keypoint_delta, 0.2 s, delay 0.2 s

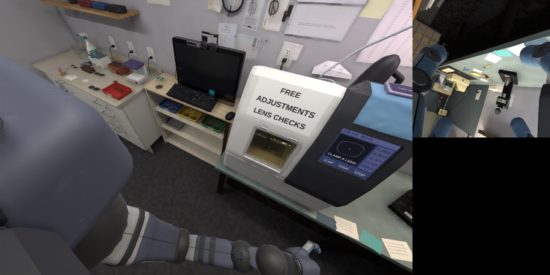R 345 629 -48, 75 66 -12, 38 -28 88, 102, tips 0 -58 155, 60 0 147, 0 60 147, -60 0 147. Base. Head 122 52. Camera 813, 0 78 62, 100 0 0

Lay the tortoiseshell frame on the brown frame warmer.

R500500500482513458518486542t500472492i526500500m500526499r474500499 E499500
